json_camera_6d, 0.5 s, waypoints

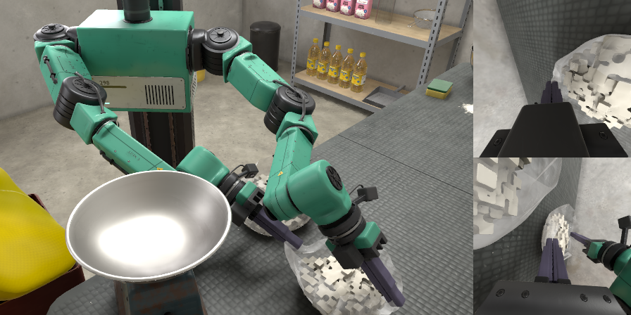R 108 159 803, 78 61 -10, 35 -57 -75, 0. L 255 226 694, 58 80 16, -57 26 78, 0. Camera 644, 1 -83 -55
{"right": {"position": [0.108, 0.159, 0.803], "rotation": [0.514, -0.549, 0.659, 0.348, -0.569, -0.746], "gripper": 0.000}, "left": {"position": [0.255, 0.226, 0.694], "rotation": [-0.578, 0.545, -0.607, -0.572, 0.259, 0.778], "gripper": 0.000}}

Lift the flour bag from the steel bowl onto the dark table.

{"right": {"position": [0.110, 0.160, 0.804], "rotation": [0.513, -0.553, 0.656, 0.342, -0.569, -0.748], "gripper": 0.000}, "left": {"position": [0.252, 0.227, 0.698], "rotation": [-0.579, 0.546, -0.606, -0.570, 0.260, 0.779], "gripper": 0.000}}
